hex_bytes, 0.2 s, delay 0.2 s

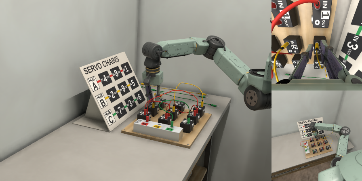R 101 516 1471, 8 99 13, -91 2 41, 22. Base. Camera 604, 1 30 95, 100 -3 0

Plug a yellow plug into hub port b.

7DE7FB72280581080FD0D800800800
